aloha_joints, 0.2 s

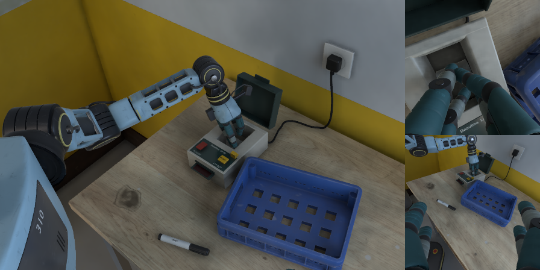R joints 35 44 -21 123 104 -74 48, 405 -52 366, 2 89 -45, 99 4 14, 112, tips 19 -66 131, 19 66 131, -19 66 131, -19 -66 131. L joints 0 44 22 84 -126 88 -85, 437 528 81, 27 -14 -95, 37 -90 24, 0, tips 18 -17 127, 19 -27 141, -19 -10 139, -19 11 140. Torso joints 836. Camera 390 -312 963, -4 70 -72, 99 -4 -9
[0.002, 0.775, 0.385, 1.462, -2.192, 1.541, -1.491, 0.00, 0.018, -0.017, 0.127, 0.019, -0.027, 0.141, -0.019, -0.010, 0.139, -0.019, 0.011, 0.140, 0.615, 0.759, -0.368, 2.142, 1.810, -1.298, 0.844, 1.00, 0.019, -0.066, 0.131, 0.019, 0.066, 0.131, -0.019, 0.066, 0.131, -0.019, -0.066, 0.131, 0.836]

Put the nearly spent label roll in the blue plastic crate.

[0.007, 0.760, 0.358, 1.414, -2.204, 1.487, -1.516, 0.00, 0.018, -0.031, 0.114, 0.019, -0.016, 0.140, -0.019, -0.010, 0.140, -0.019, 0.011, 0.140, 0.615, 0.759, -0.368, 2.141, 1.810, -1.298, 0.843, 1.00, 0.019, -0.066, 0.131, 0.019, 0.066, 0.131, -0.019, 0.066, 0.131, -0.019, -0.066, 0.131, 0.836]
